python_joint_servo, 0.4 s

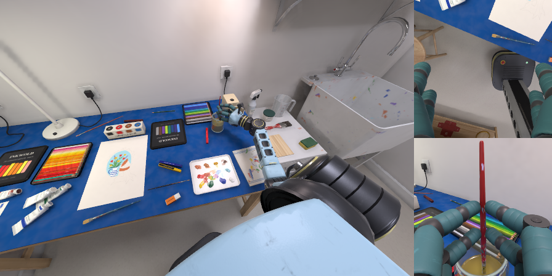R joints 4 19 30 81 100 -47 6, 585 -448 147, 96 26 0, 26 -96 0, 3, tips 19 -10 131, 19 10 131, -19 10 131, -19 -10 131. L joints 119 57 -90 87 105 -115 123, 466 327 404, 0 0 -100, 0 -100 0, 112, tips 19 66 131, 19 -66 131, -19 -66 131, -19 66 131. Torso joints 656. Base. Head -34 49. Camera 118 -44 613, 54 -37 -75, -56 -83 0
right.servo_j([0.078, 0.336, 0.530, 1.406, 1.750, -0.822, 0.100])
right.gripper.move(0.003)
right.move_thumb(0.019, -0.010, 0.131)
right.move_index(0.019, 0.010, 0.131)
right.move_middle(-0.019, 0.010, 0.131)
right.move_ring(-0.019, -0.010, 0.131)
left.servo_j([2.085, 1.000, -1.573, 1.510, 1.841, -2.012, 2.142])
left.gripper.move(0.112)
left.move_thumb(0.019, 0.066, 0.131)
left.move_index(0.019, -0.066, 0.131)
left.move_middle(-0.019, -0.066, 0.131)
left.move_ring(-0.019, 0.066, 0.131)
torso.move(0.656)
base.move(0.000, 0.000, 0.000)
head.move(-0.599, 0.852)

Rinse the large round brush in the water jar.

right.servo_j([0.057, 0.338, 0.516, 1.426, 1.761, -0.803, 0.102])
right.gripper.move(0.000)
right.move_thumb(0.019, -0.008, 0.130)
right.move_index(0.019, 0.005, 0.129)
right.move_middle(-0.019, 0.006, 0.130)
right.move_ring(-0.019, -0.006, 0.129)
